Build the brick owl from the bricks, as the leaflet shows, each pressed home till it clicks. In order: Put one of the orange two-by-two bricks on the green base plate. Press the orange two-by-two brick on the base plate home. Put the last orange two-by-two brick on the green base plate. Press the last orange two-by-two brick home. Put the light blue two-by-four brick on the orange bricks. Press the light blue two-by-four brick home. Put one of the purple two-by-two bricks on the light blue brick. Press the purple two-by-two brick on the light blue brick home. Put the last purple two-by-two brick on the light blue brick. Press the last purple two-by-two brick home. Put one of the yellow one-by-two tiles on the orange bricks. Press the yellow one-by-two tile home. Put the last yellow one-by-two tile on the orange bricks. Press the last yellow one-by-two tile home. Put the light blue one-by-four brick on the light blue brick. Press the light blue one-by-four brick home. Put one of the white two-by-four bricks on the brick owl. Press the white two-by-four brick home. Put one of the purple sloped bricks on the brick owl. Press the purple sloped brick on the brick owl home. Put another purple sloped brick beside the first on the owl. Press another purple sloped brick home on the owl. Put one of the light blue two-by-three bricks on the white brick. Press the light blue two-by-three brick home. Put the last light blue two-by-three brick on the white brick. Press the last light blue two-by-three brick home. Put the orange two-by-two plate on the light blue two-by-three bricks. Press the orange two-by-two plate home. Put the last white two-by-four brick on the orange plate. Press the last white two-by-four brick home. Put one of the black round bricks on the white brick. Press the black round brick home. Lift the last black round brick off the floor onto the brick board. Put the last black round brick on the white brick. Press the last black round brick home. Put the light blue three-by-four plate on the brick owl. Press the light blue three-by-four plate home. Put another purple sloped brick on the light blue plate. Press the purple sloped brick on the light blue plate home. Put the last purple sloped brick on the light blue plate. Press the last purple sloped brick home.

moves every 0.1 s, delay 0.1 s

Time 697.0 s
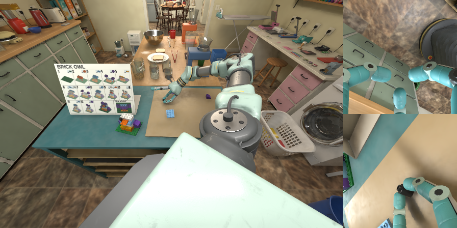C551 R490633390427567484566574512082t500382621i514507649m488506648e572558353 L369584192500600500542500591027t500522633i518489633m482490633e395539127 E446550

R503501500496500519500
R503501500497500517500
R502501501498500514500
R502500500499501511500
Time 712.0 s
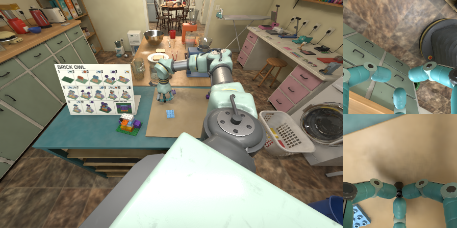C551 R491635391500600500575500566010t500486632i511506633m489506632e552555361 L370584191501600500542500591027t500522633i518489633m482490633e395539127 E446550

R500491499
R500493499
hold
hold
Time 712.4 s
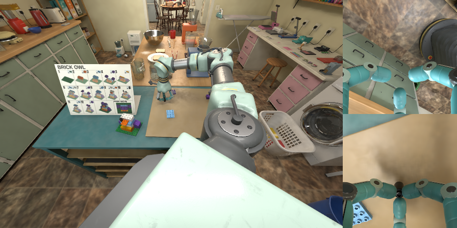C551 R491633391500600500575500566010t500486632i511506633m489506632e552555361 L370584191500600500542500591027t500522633i518489633m482490633e395539127 E446550

hold
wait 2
Ri494498496
hold
hold
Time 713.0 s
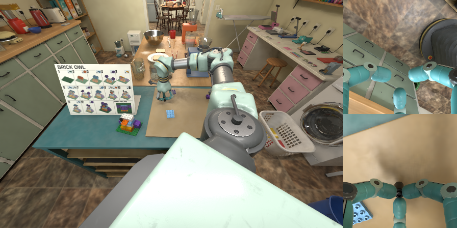C551 R491633391500600500575500566010t500486632i511506632m489506632e552555361 L370584191500600500542500591027t500522633i518489633m482490633e395539127 E446550

hold
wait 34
Rt500502499i493498495
R500496496500499500500
R498493491500498500500
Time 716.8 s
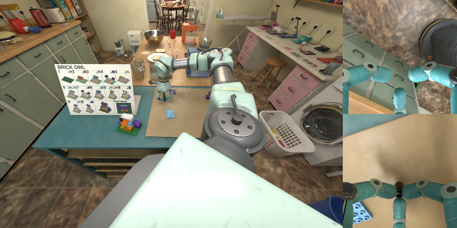C551 R491633391500600500575500566010t500486632i510506632m488506632e552555361 L370584191500600500542500591027t500522633i518489633m482490633e395539127 E446550

R496489485500496500500
R493486479500494500500
R491486471500492500500
R489488462500488500500e499494501
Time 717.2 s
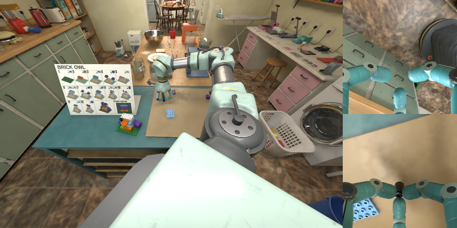C551 R489630385500600500572500570010t500486632i510506632m488506632e553554360 L370584191500600500542500591027t500522633i518489633m482490633e395539127 E446550

R487490456500486500500
R486491452500484500500
R486492451499483500500
R486493451499483500500i494498497
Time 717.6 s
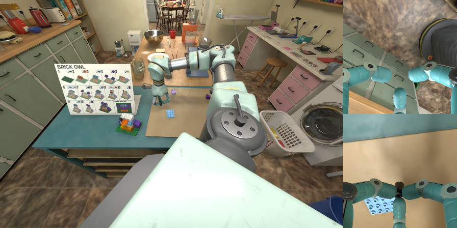C551 R484627371500600500559500580010t500486632i510506632m488506632e552552361 L370584191501600500542500591027t500522633i518489633m482490633e395539127 E446550

R487494455499484500500
R488495461500486500500
R491496468500489500500
R493496474500491500500
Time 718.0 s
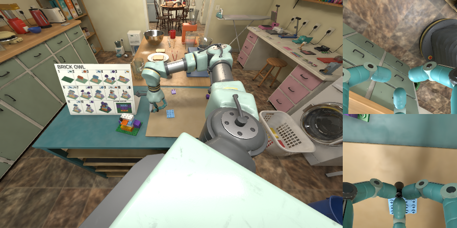C551 R480625359500600500546500589010t500486632i510506632m488506632e549552362 L370584191501600500542500591027t500522633i518489633m482490633e395539127 E446550

R495497481499494501500
hold
hold
R501499498
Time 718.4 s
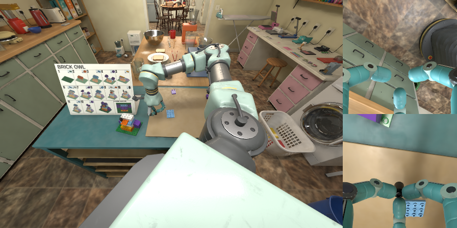C551 R479625354500600500541500591010t500486632i510506632m488506632e548552362 L370584191501600500542500591027t500522633i518489633m482490633e395539127 E446550

hold
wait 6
R496495497500498500500
R490490494500495500500
R483484490500493501500
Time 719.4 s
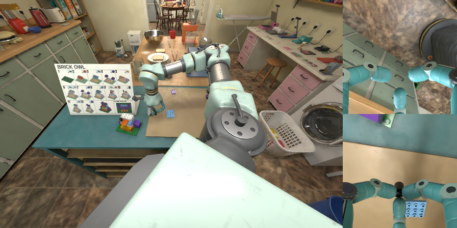C551 R478624354500600499539501592010t500486632i510506632m488506632e547551362 L370584191500600500542500591027t500522633i518489633m482490633e395539127 E446550

R477479487500491501500
R471474484500488501500e469485503 Le499499501
R466471481500486501500i495497496m506499497
R461473478500485502500
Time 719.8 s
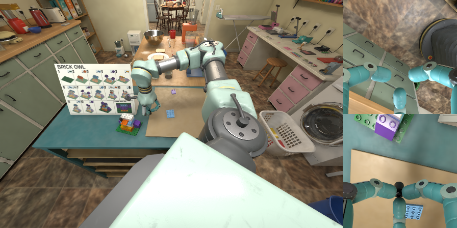C551 R469617349499600499528501596010t500486632i510506632m488506632e538548363 L370584191501600500542500591027t500522633i518489633m482490633e395539127 E446550

R457479476500484502500
R454486475500484502500
R454493475500484502500
R459499477500486502500
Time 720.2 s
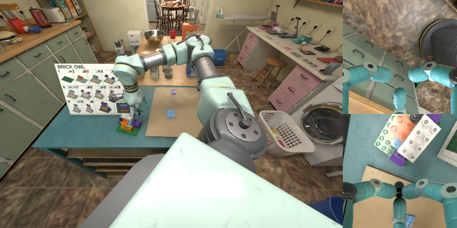C551 R455612342497600499512501599010t500486632i510506632m489506632e524544363 L370584191501600500542500591027t500522633i518489633m482490633e395539127 E446550

R467505480499488502500
R477510486
R487513492500496501500
R494511496
